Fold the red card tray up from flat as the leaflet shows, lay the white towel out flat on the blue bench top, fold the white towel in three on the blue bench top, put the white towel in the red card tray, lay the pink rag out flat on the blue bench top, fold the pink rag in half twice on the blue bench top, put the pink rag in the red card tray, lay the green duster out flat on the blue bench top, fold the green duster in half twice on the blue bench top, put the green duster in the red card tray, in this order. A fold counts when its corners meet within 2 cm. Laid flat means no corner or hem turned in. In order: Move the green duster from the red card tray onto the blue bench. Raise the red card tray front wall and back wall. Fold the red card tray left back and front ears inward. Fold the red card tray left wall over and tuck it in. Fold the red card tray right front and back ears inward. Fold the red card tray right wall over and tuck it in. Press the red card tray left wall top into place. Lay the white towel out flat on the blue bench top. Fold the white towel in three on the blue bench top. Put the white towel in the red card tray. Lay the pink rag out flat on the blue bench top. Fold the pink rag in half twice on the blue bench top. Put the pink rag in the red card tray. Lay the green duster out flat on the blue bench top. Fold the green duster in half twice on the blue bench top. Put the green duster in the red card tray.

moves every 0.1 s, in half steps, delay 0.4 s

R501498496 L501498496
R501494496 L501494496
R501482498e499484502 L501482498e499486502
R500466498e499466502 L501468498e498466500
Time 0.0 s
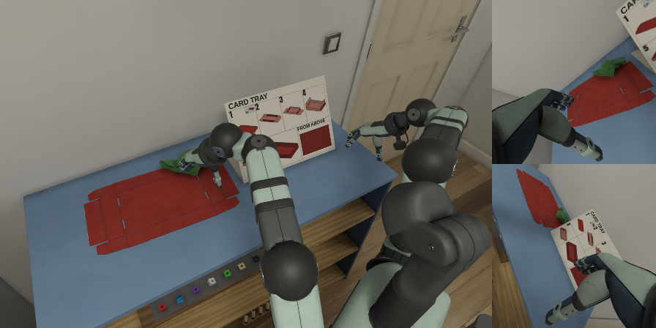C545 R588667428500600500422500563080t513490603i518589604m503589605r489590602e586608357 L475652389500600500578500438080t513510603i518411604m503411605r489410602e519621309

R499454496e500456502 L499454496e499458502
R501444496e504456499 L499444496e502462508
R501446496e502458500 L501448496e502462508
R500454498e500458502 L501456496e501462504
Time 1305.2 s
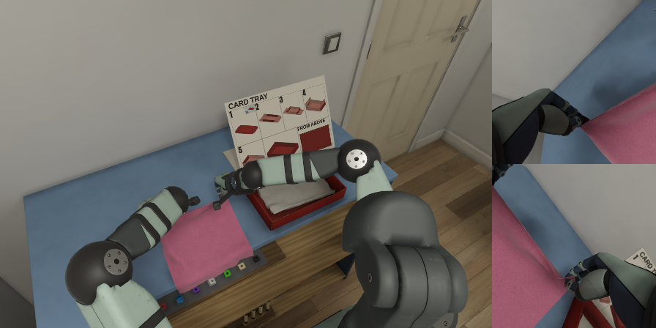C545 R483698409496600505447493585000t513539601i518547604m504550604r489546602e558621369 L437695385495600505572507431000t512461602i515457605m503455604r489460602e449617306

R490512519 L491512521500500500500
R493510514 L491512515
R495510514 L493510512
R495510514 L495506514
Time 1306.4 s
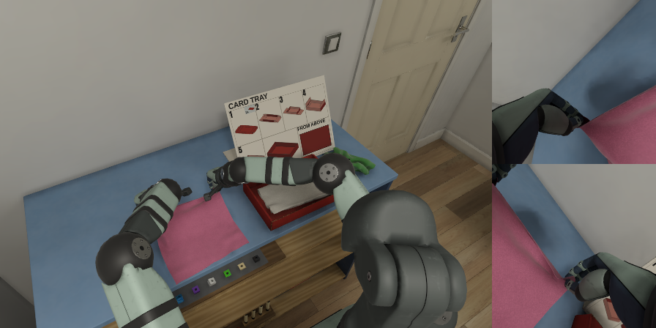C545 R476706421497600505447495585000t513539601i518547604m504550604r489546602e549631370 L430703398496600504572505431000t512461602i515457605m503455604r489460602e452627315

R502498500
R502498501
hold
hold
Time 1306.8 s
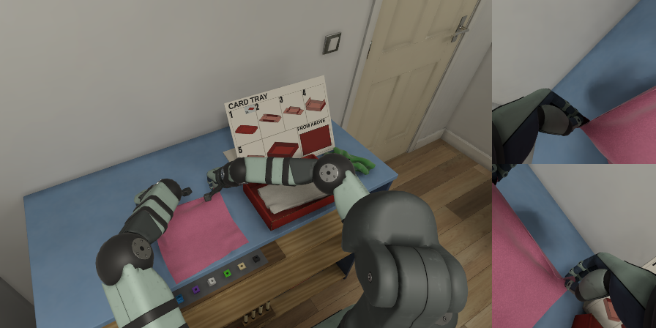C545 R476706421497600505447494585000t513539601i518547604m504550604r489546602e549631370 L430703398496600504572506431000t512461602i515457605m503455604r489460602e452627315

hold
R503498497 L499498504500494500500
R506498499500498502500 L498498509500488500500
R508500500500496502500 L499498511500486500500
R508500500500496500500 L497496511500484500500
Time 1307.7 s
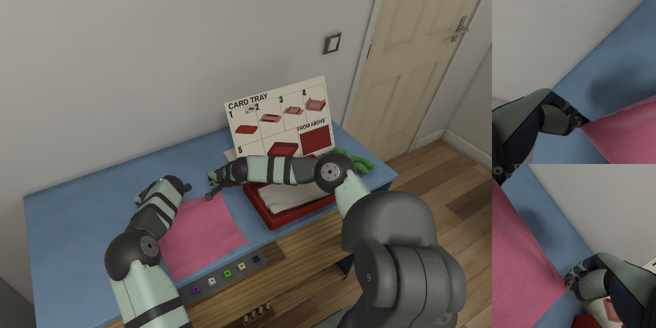C545 R477706422497600505446494584000t513539601i518547604m504550604r489546602e551631371 L429703400496600504578505437000t512461602i515457605m503455604r489460602e456630320

R513504486502494501500 L516496473503480497500
R513502484502494501500 L515496471503480497500
R511502485502494501500 L515500471503480497500
R509502487502494501500 L514504472503478497500
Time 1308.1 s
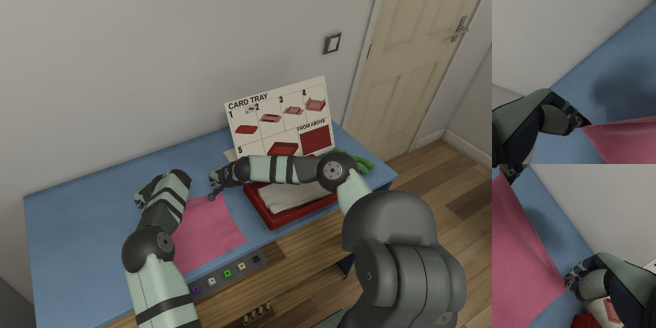C545 R478706421496600505444494582000t513539601i518547604m504550604r489546602e554631373 L429703401496600504585505448000t512461602i515457605m503456604r489460602e459632322

R511502485502494501500 L514504474503478497500
R512502483500494502500 L514502472501480498500
R514500480500492502500 L515500471502480500500
R514500480502492501500 L516498473502478500500e516496504
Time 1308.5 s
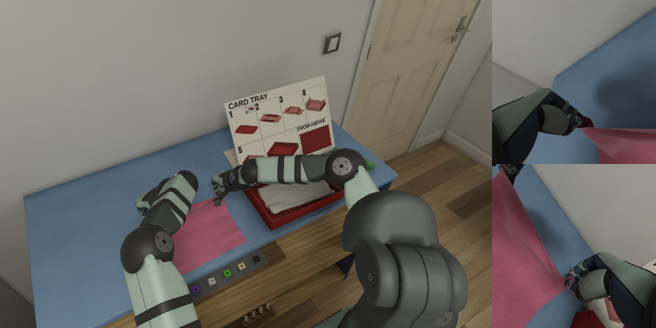C545 R480707418495600507440491580000t513539601i518547604m504550604r489546602e558630374 L433703395498600506593504462000t512461602i515457605m503456604r489460602e459630321

R512500481502494501500 L515498471502478500500e522490505
R512500481500494500500 L515498471502480500500
R512500481500494502500 L514498472502480500500e517492502
R509500479502494501500 L514498472502482500500
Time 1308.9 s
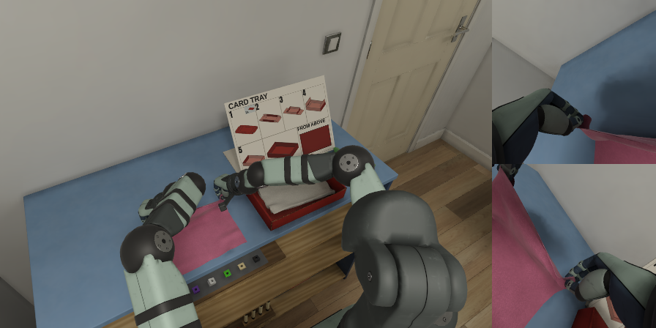C545 R483708415493599508436490576000t513539601i518547604m504550604r489546602e562628375 L436703390498600508597504478000t512461602i515457605m503456604r489460602e461629321

R511500477502494501500 L515500471502482500500e517494502
R513500478502494501500 L514500472502482500500
R514500480502494501500 L513498476500482500500
R512498483502494501500 L511498479500482500500e518498508
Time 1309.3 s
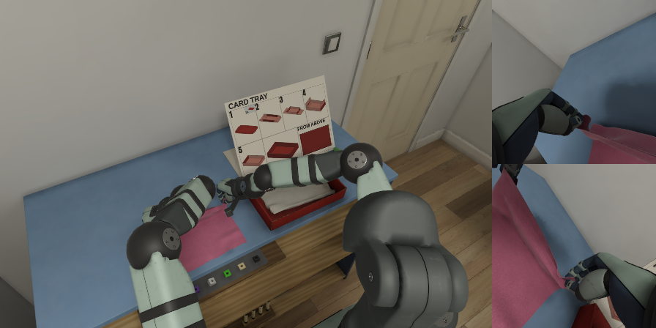C545 R485708411492599508433488573000t513539601i518547604m504550604r489546602e565627375 L439703384497600509600504493000t512461602i515457605m503456604r489460602e464626321

R508498490 L507500486
R503498495
hold
hold
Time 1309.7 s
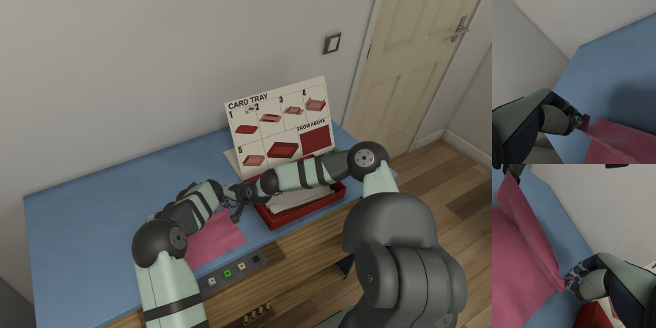C545 R487708407490599510430486570000t513539601i518547604m504550604r489546602e569626375 L441703379496599510600503507000t512461602i515457605m503456604r489460602e467624321

hold
hold
L501498496
hold
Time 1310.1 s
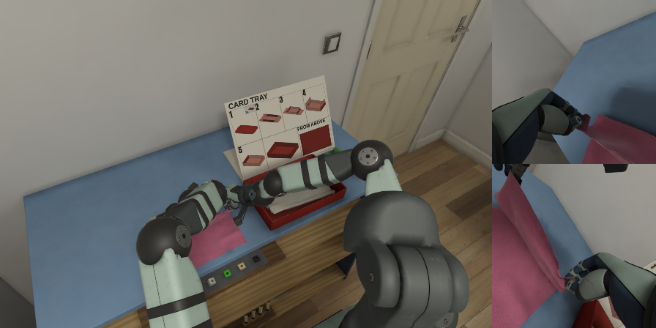C545 R488708406490599510429486569000t513539601i518547604m504550604r489546602e569626375 L442703378496599510599503510000t512461602i515457605m503456604r489460602e468624321

hold
R504500493500500502500 L503506489502498501500
R507502488503500503500 L508512482504496501500e501498498
R509504485 L509514479
R509504485502500501500 L509512479502498500500e502496500
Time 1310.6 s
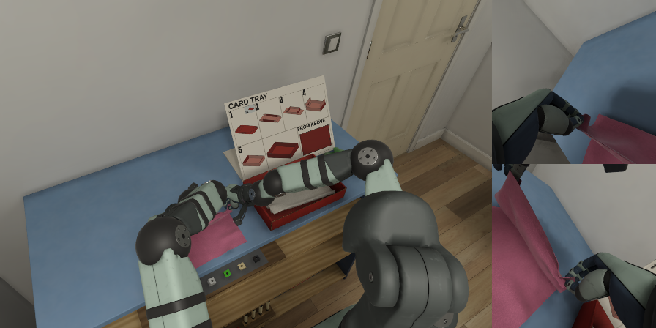C545 R488708406490599510429486569000t513539601i518547604m504550604r489546602e569626375 L442703378496599510599503510000t512461602i515457605m503456604r489460602e467624321

R507504486502500501500 L508514482504496499500
R507506486502500501500 L508516482504496501500e506498500
R507508486503500503500 L510516481504496501500
R508512483503500503500 L510514481e506498500
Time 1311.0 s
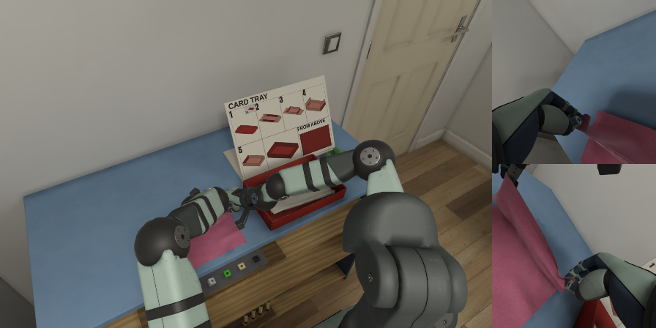C545 R489709404488599512429483569000t513539601i518547604m504550604r489546602e571626376 L444706375495599512599504512000t512461602i515457605m503456604r489460602e467622320

R508514483503500503500 L507514480504498501500
R508514483503500503500 L505516480504498501500e507498502
R509514485503500503500 L506518482504496499500
R511514485503500503500 L508518482504496501500e507502504
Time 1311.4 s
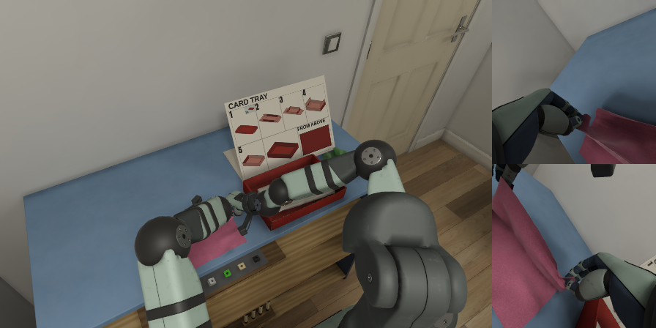C545 R491711401486598513430481568000t513539601i518547604m504550604r489546602e572626376 L445710371494599515599504515000t512461602i515457605m503456604r489460602e468621320

R511514485503500503500 L508516482504498501500
R509514487503500503500 L508514482504498501500
R509516485505500503500 L506514482504498501500
R509514485505500503500 L506514482504500501500
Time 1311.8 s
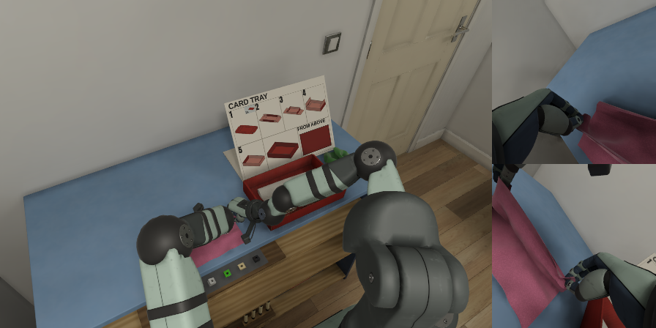C545 R493715398484597515430477568000t513539601i518547604m504550604r489546602e572628377 L447714368493598518598503517000t512461602i515457605m503456604r489460602e469621320

R507514486503500503500 L506516482504498501500t502486494
R507514488503500503500 L508516482504498501500
R507514488 L508516483504500501500
R505512488503500503500 L507514486i502512495
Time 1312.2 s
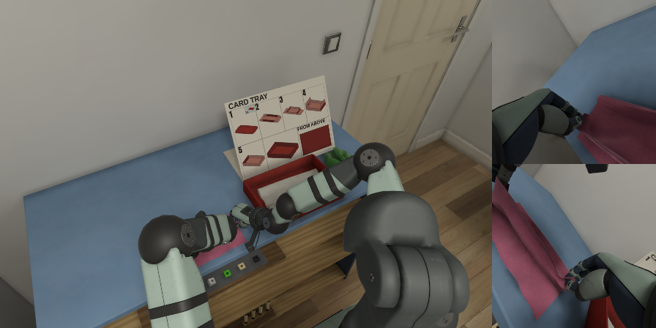C545 R494718396481596518431474567000t513539601i518547604m504550604r489546602e573630378 L448717364493597521598504518000t512461602i515457605m503456604r489460602e469621321

R505512488505500503500 L505514488502500500500r500501500
R506510490505500503500 L506512490502500500500
R502506493
Lt501485493
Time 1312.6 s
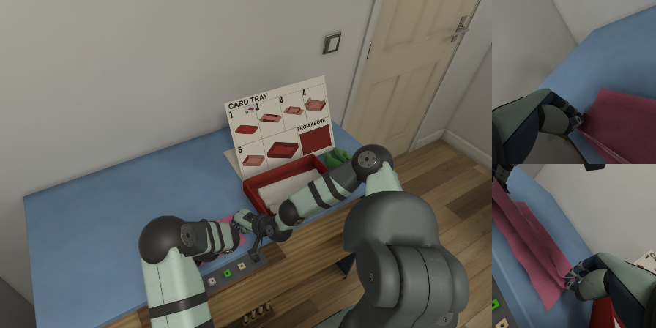C545 R495721393479596520432471567000t513539601i518547604m504550604r489546602e573633379 L450721362492597524598504519000t513461603i515457605m503456604r489460602e469623322

hold
hold
L499500496
hold
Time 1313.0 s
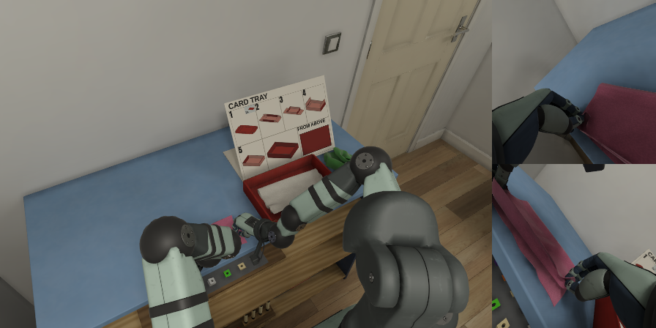C545 R496723393477595522432469566000t513539601i518547604m504550604r489546602e572634380 L451723361492597525598503519000t514461603i518457605m503457604r489461602e469624322

R497498497
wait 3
R495480505497500497500 L494478510498500500500
R491462513492500494500 L486458520494502500500
R490456517492500492500 L487452522491502498500m501502499
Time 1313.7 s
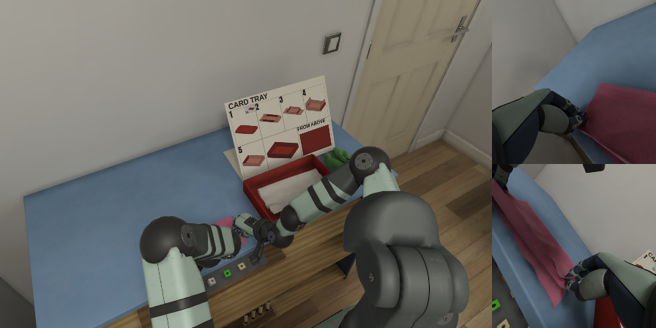C545 R496723392477595522432469566000t513539601i518547604m504550604r489546602e572634379 L451723360492597525598503519000t514461603i518457605m503457604r489461602e469624322

R488458517494500491500 L488456519491502498500
R488464519494500491500 L487462524491504498500
R487470522494500493500e501492496 L484466527494506500500
R485472524495500495500 L486466526494506500500
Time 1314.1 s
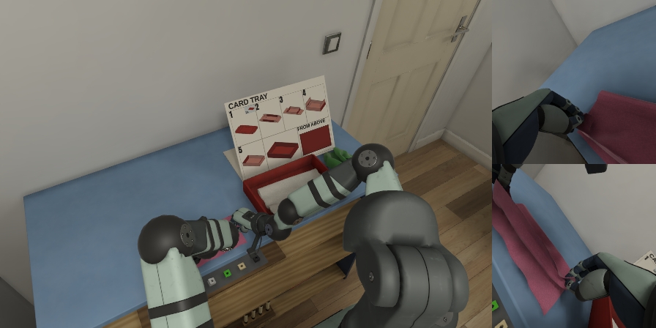C545 R494717395481597518431474567000t513539601i518547604m504550604r489546602e573629378 L449716364493598521598504518000t514461603i518457605m503456604r489461602e469620320

R485472524495500495500 L486464526494506500500
R487470522495500495500 L487464524496506499500
R487470522497500495500 L487466524496506499500
R486472526497502495500 L483472529496510501500
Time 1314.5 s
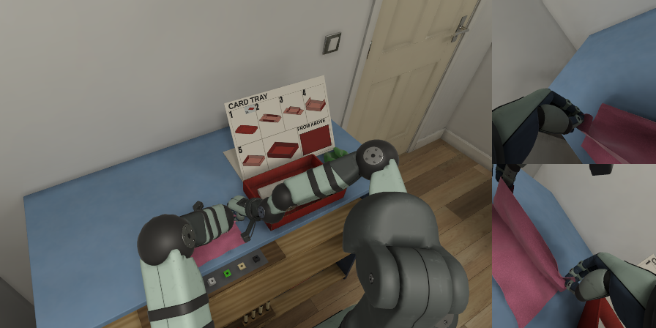C545 R491710400486598513430481568000t513539601i518547604m504550604r489546602e573626376 L446708370494599515599504514000t514461603i518456605m504456604r489461602e470618319

R483476531497504497500 L480476534496516501500
R480476536497504497500 L478476536496518499500
R481480538497504497500 L478478536496518499500
R483490537497506497500 L478490536496518501500
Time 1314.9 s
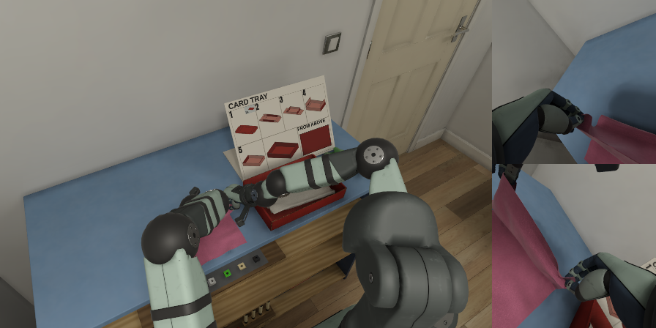C545 R488704406490599510429486569000t513539601i518547604m504550604r489546602e570623374 L442701376495599512600504508000t514460603i518457605m504456604r489461602e472617319

R482500535497506497500 L479500538498518500500
R482504535 L479504538498518500500
R482506533498504499500 L478506536498518500500
R486510526 L482512527500514500500
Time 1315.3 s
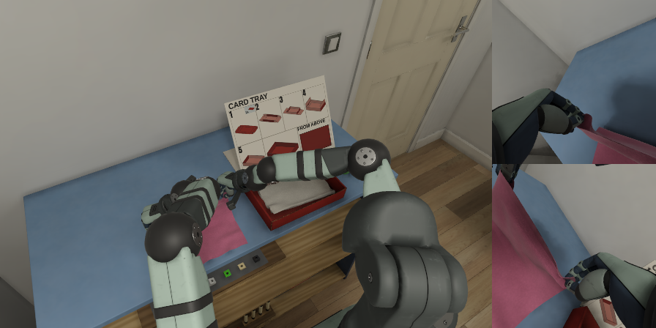C545 R484700414493600507432490572000t513539601i518547604m504550604r489546602e565624373 L438697385497600509600504494000t513461603i518457605m504456604r489461602e473619320

R492516518 L488518517502508501500
R493518514502500500500 L491518515502504501500
R494520510 L495518512
R502514493 L501512496500498500500
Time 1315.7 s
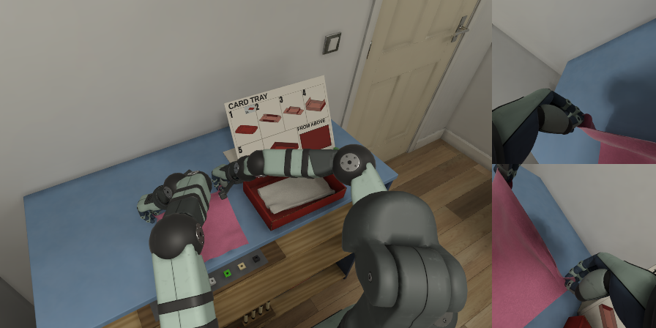C545 R480702422495600505433493574000t513539601i518547604m504550604r489546602e559628373 L433699393498600507598503482000t513461603i518457605m504456604r489461602e473624323

R511510477502498501500 L511506477502492500500
R515502467503496503500 L516502467502488500500
R516502467503496503500 L518502467502488500500
R517502471 L516506467502488500500
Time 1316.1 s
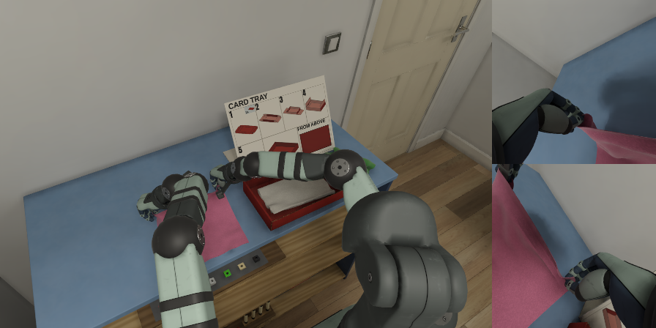C545 R479707423495600505433493574000t513539601i518547604m504550604r489546602e557632374 L432703396498600508598504481000t513460603i518457605m504456604r489461602e473628325

R516506473502498501500 L515506469502488500500
R514508474502496501500e520504507 L515508471502488500500
R515508471503496503500 L515510471502488500500
R514510472503496503500 L514510474502488500500
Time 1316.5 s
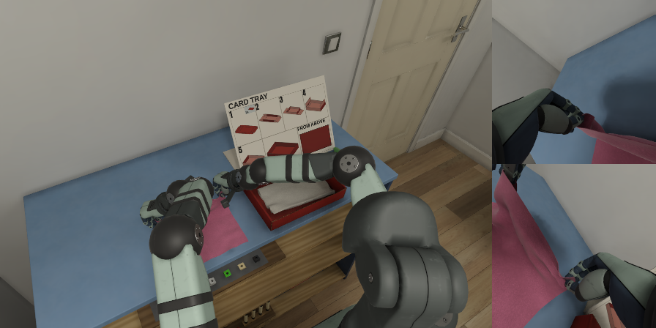C545 R482707417493599507432490572000t513539601i518547604m504550604r489546602e562629375 L436704389497600509599504490000t513461603i518456605m504456604r489461602e472625323

R512510474503498503500 L512510474502488500500
R512510472503498503500 L512510472502488500500
R510510475502496501500 L510508475502488501500
R506504484502498501500 L506504484502492501500
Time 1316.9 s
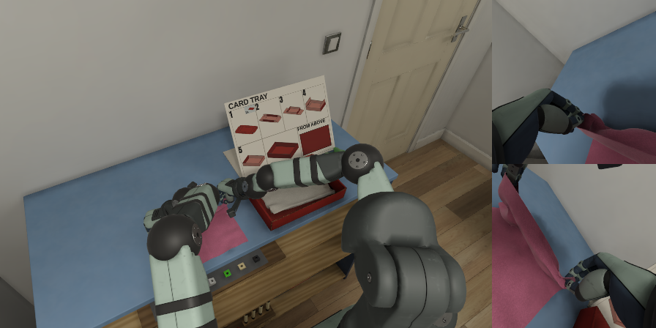C545 R485710412490599509430486570000t513539601i518547604m504550604r489546602e566629376 L439707384497599510600504499000t514461603i518456605m504456604r489461602e472623322

R504500493 L504502493
R501500496
hold
hold
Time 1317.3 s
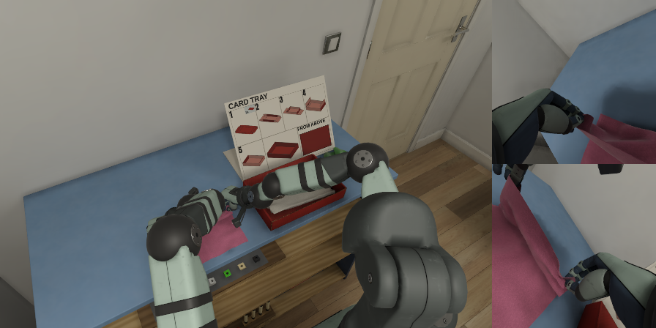C545 R487712407488599511429484569000t513539601i518547604m504550604r489546602e568629376 L441708380495599512600504507000t514460603i518456605m504456604r489461602e472623322

hold
hold
L501500496
R506504490502500501500 L505506488502498500500
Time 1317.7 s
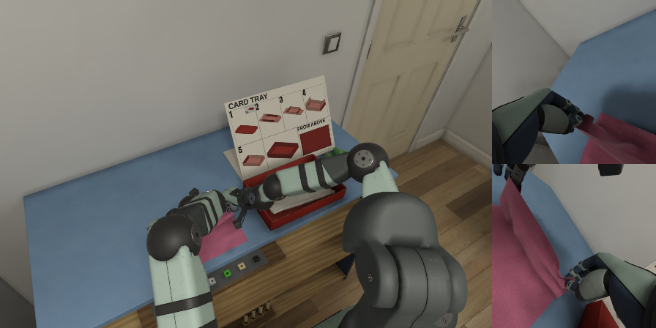C545 R487712407488599511429484569000t513539601i518547604m504550604r489546602e568629376 L441709379495599512600504507000t514460603i518456605m504456604r489461602e472623322

R514510482503500503500 L510514481504494499500
R517512477505500505500 L511518479506492500500
R517512477505500505500 L513518478504494501500
R517514477503500505500 L513520476504494501500
R517516477505500505500 L512520474506496500500
R517516477505500505500 L512520474508496500500
